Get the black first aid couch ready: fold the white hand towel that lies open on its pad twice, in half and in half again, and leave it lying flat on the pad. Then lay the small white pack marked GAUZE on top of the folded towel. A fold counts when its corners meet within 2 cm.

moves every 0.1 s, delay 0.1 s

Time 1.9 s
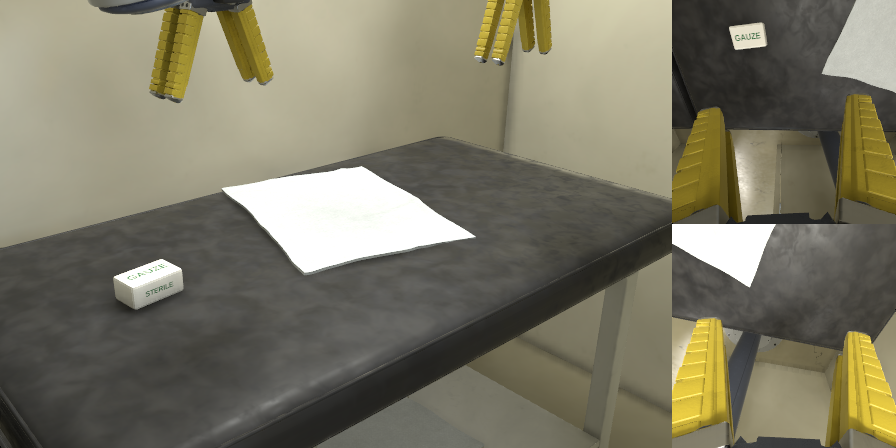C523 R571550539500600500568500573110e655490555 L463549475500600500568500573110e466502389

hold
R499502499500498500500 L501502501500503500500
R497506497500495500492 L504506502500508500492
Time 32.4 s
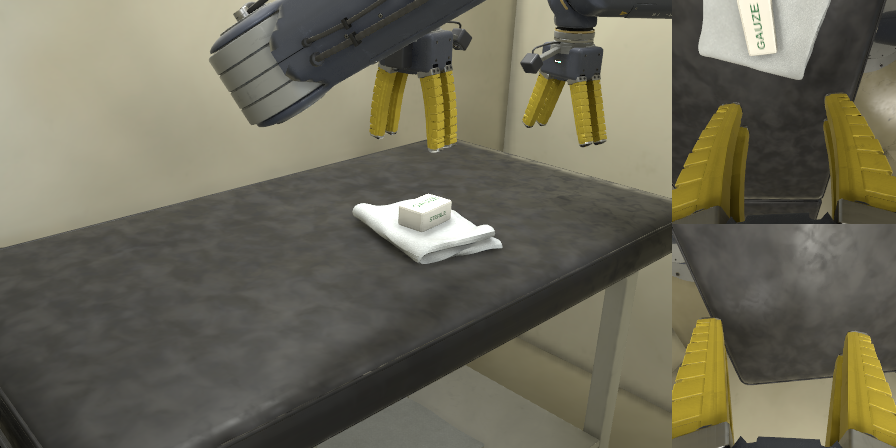C523 R598586554500600500457500590110e684525547 L528573504500600500573500431082e485533431

hold
hold
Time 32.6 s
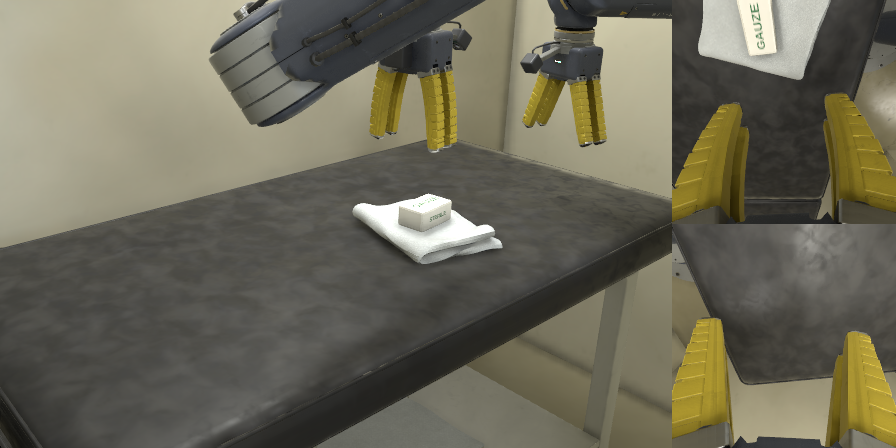C523 R598586554500600500457500590110e684525547 L528573504500600500573500431082e485533431

hold
hold
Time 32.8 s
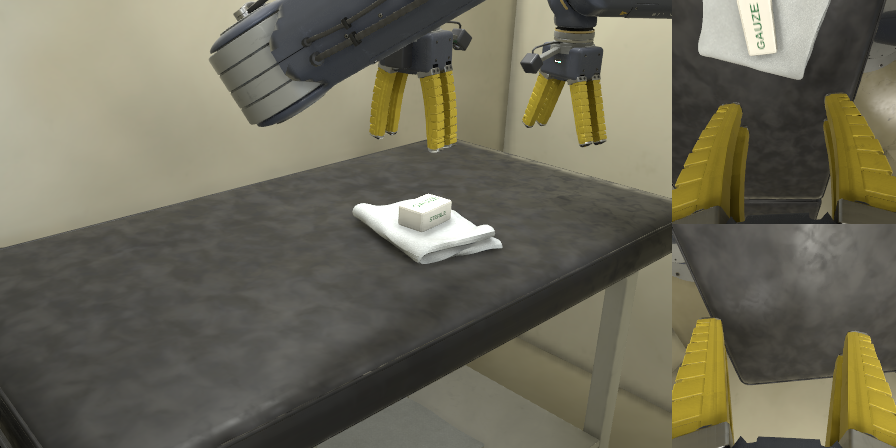C523 R598586554500600500457500590110e684525547 L528573504500600500573500431082e485533431

hold
hold
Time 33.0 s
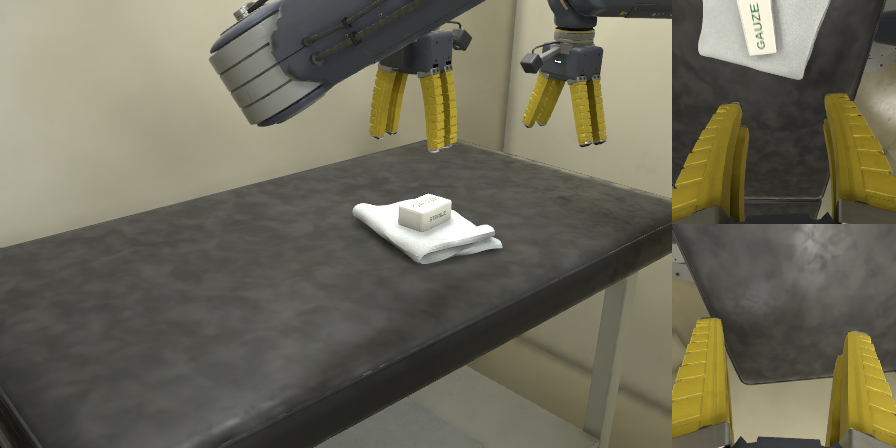C523 R598586554500600500457500590110e684525547 L528573504500600500573500431082e485533431

done
